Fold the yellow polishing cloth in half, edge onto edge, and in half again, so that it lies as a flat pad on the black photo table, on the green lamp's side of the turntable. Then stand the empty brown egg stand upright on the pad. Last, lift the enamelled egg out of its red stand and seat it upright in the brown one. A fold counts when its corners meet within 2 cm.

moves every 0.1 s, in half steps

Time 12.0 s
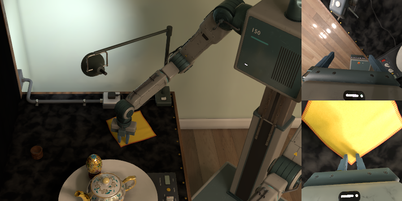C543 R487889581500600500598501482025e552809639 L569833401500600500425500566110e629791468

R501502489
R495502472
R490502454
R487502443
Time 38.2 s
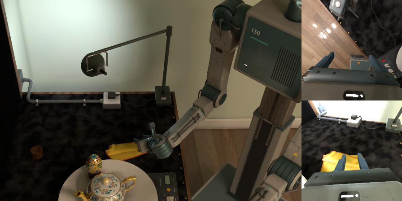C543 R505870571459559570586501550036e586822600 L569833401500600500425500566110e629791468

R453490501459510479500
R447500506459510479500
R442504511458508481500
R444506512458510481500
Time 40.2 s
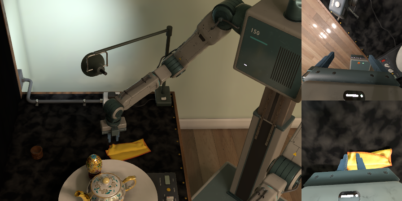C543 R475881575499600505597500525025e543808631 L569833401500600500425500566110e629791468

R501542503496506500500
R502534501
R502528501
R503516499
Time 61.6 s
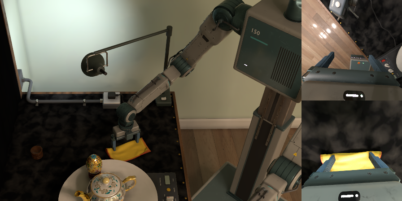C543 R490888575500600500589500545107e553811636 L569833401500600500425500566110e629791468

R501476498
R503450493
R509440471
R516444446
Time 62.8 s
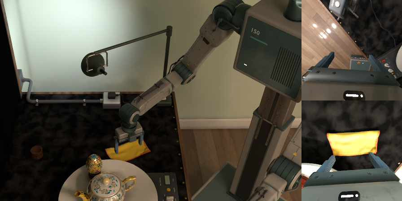C543 R494875560500600500589500545107e555814627 L569833401500600500425500566110e629791468

R498554490
R498564486
R498554486
R499540488499500502500
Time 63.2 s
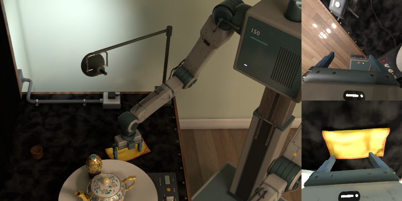C543 R493885557501600500589499546107e556816621 L569833400500600500425500566110e629791468

R500532491
R500518496
R502508496
hold
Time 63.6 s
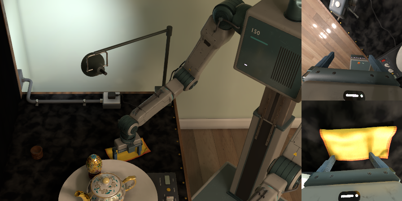C543 R493888556500600500589500546107e557816619 L569833401500600500425500566110e629791468

hold
hold
R502496501
R502478501
R497456501500500500496
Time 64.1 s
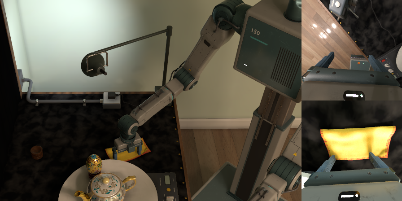C543 R493887556500600500589500546107e557816619 L569833401500600500425500566110e629791468

R479440502
R456440500
R430452499
R415466498500500500496
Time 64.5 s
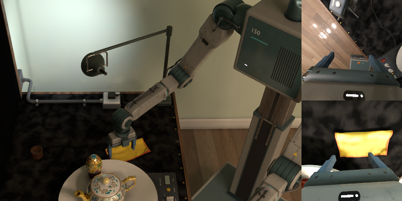C543 R484878556500600500589500546099e550814620 L569833401500600500425500566110e629791468

R435480499
R465488499500500500496
hold
R502494501499500502496
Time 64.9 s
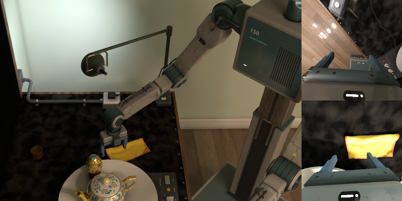C543 R477876556500600500589500546091e544812617 L569833401500600500425500566110e629791468

R504496502
R504498502500500500496
R502498501
R500498500500500500496
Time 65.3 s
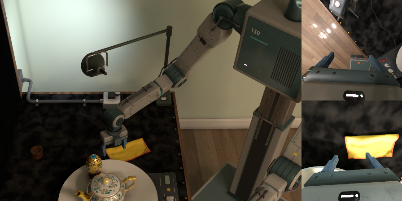C543 R478876556500600500589500546087e544812617 L569833401500600500425500566110e629791468

hold
R502496501500500500496
hold
R504496502500500500496
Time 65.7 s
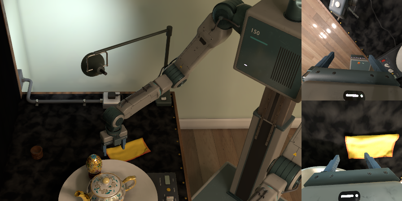C543 R477876556500600500589500546075e544812617 L569833401500600500425500566110e629791468

hold
R502498501500500500496
hold
R503496499500500500496
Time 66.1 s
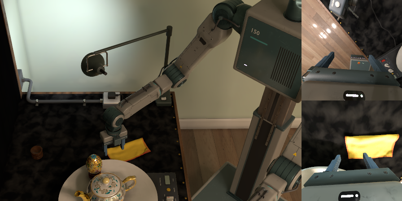C543 R477876556500600500589500546071e544812617 L569833401500600500425500566110e629791468

R503496499
R503496499499500502496
hold
R502498501500500500496
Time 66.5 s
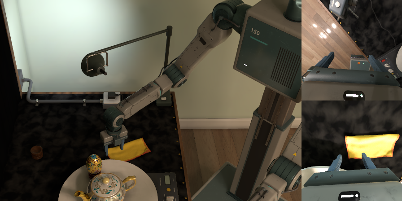C543 R478876556500600500589500546059e544812617 L569833401500600500425500566110e629791468

hold
R502498501500500500496
hold
R502496501500500500496
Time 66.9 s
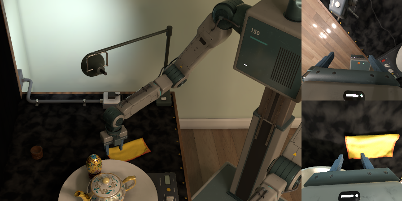C543 R477876556500600500589500546051e544812617 L569833401500600500425500566110e629791468

hold
R502496501500500500496
hold
R502498501500500500497
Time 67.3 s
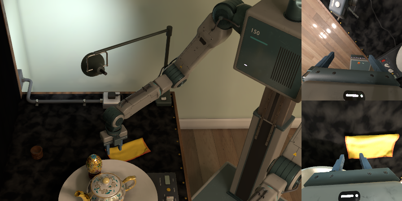C543 R477876556500600500589500546044e544812617 L569833401500600500425500566110e629791468

R498514504503502499500
R495536506504502495500
R493550506505502494500
R493552506503502493500
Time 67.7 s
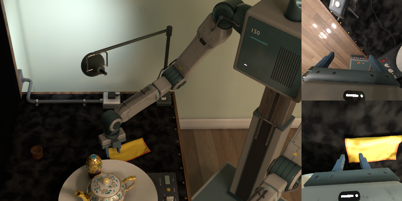C543 R476883557503600502589496545044e543812614 L569833401500600500425500566110e629791468

R497544503
R499534502
R504520502
R504508502499500502497
